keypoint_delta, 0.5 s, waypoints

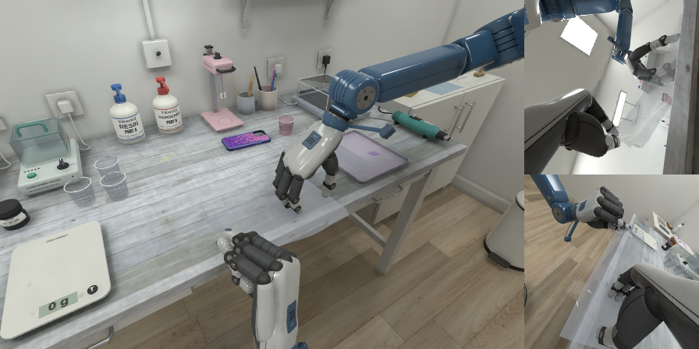R 128 480 530, 12 99 6, -88 14 -45, 68, tips 21 21 177, 30 109 178, 6 111 178, -18 112 173, -39 115 155. L -57 406 334, -73 -13 67, -47 81 -36, 0, tips 19 -55 178, 24 -72 178, 9 -63 92, -14 -60 82, -31 -59 74. Camera 507, 0 61 80, 100 0 0

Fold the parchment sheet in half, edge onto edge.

R500504500508498504500502500t500500500i499504501m500499500r500500500l500500500 L523463516510480508519491514t503490497i501507497m500501501r499500500l500500500
